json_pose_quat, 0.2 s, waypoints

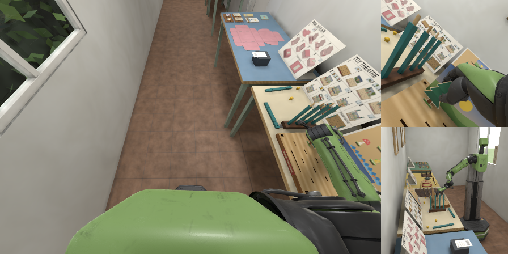R 417 -652 921, 2 -33 -94, 35 -88 32, 24, tips 14 36 126, 23 78 128, 4 72 129, -9 33 67. Base. Camera 117 2 1515, 51 2 -86, 3 -100 0
{"arm": {"position": [0.417, -0.652, 0.921], "rotation": [0.167, 0.970, 0.175, -0.022], "gripper": 0.024, "thumb": [0.014, 0.036, 0.126], "index": [0.023, 0.078, 0.128], "middle": [0.004, 0.072, 0.129], "ring": [-0.009, 0.033, 0.067]}, "base": [0.000, 0.000, 0.000]}

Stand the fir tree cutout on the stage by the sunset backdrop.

{"arm": {"rotation": [0.166, 0.970, 0.175, -0.022], "gripper": 0.029, "thumb": [0.015, 0.036, 0.125], "index": [0.022, 0.079, 0.127], "middle": [0.004, 0.074, 0.127]}}
